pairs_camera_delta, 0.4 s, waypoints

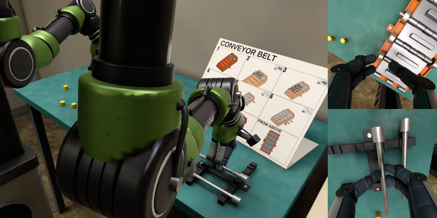R 152 146 721, -4 89 46, -67 32 -67, 4, tips 0 -10 144, 12 11 147, -12 11 146. L -203 -106 956, -7 79 62, 96 22 -18, 21, tips 0 20 145, 12 -19 146, -12 -19 146. Base. Camera 1379, 0 -87 -50

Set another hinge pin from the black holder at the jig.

R: position x=-57 y=-74 z=+81 rotation rx=+1.0 ry=-0.2 rz=-0.8 grip=-4 thumb thumb_x=+0 thumb_y=+20 thumb_z=-10 index index_x=+0 index_y=-18 index_z=-8 middle middle_x=+0 middle_y=-17 middle_z=-7 | L: position x=+0 y=+0 z=+0 grip=-1 thumb thumb_x=+0 thumb_y=-1 thumb_z=+0 index index_x=+0 index_y=+0 index_z=+0 middle middle_x=+0 middle_y=+1 middle_z=+0 | base forward=+0 left=+0 turn_left=+0.0
